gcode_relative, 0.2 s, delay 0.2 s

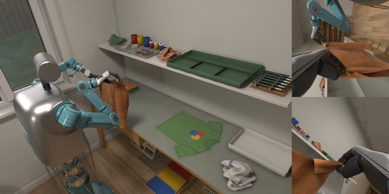R 424 -137 1306, 76 -28 -59, 55 -21 81, 0, tips 13 46 121, 22 57 125, 3 57 124. L 429 169 1223, 68 -14 -72, 9 99 -11, 0, tips 16 -44 123, 22 -56 126, 2 -49 123. Base. Camera -189 -1139 1875, 55 65 -52, 73 -68 -9

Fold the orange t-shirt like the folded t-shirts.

M100 (base) 1.3 2.3 0.0
